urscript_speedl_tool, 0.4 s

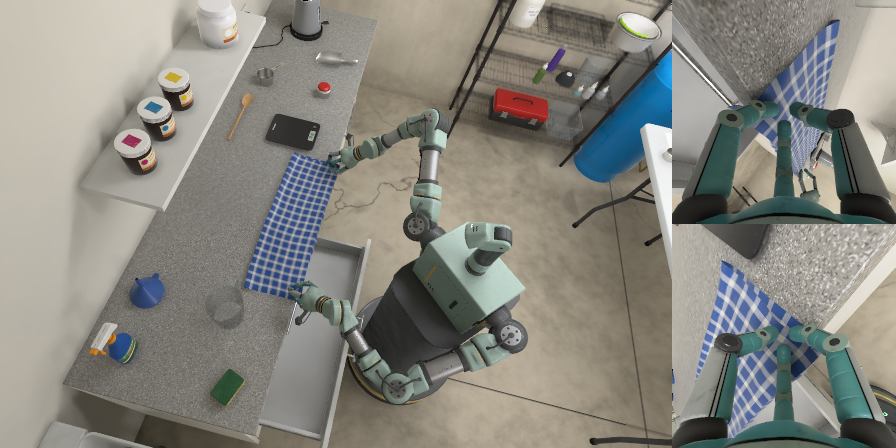R 130 1418 1128, -65 74 18, 72 67 -19, 16, tips 0 -16 147, 13 8 147, -14 8 147. L -1 1410 540, -62 59 52, -74 -66 -14, 16, tips 0 16 146, 14 -8 146, -14 -8 147. Camera 2348, 9 86 50, 99 -10 0

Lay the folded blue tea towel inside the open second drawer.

speedl(in_tool([0.001, -0.004, -0.009, 0.02, 0.00, 0.00]), a=5) # right
rq_move(208) # right
set_thumb([0.000, -0.013, 0.000]) # right
set_index([0.011, 0.005, -0.001]) # right
set_middle([-0.013, 0.010, 0.000]) # right
speedl(in_tool([-0.005, 0.003, -0.010, -0.03, 0.02, 0.01]), a=5) # left
rq_move(201) # left
set_thumb([0.000, 0.012, 0.000]) # left
set_index([0.011, -0.005, -0.003]) # left
set_middle([-0.010, -0.008, -0.002]) # left
